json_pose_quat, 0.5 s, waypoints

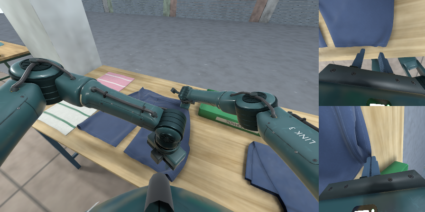R 716 -180 824, 59 -26 -77, 69 -33 64, 2. L 312 -11 910, 8 8 -99, -71 -69 -11, 41. Base. Head 0 42. Camera 113 0 1341, 74 0 -67, 0 -100 0
{"right": {"position": [0.716, -0.180, 0.824], "rotation": [0.284, 0.793, 0.505, 0.191], "gripper": 0.002}, "left": {"position": [0.312, -0.011, 0.910], "rotation": [0.052, -0.919, 0.389, -0.023], "gripper": 0.041}, "base": [0.000, 0.000, 0.000], "head": [-0.001, 0.734]}

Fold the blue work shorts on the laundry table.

{"right": {"gripper": 0.003}, "left": {"position": [0.301, -0.063, 0.843], "rotation": [0.062, -0.925, 0.374, -0.030]}}
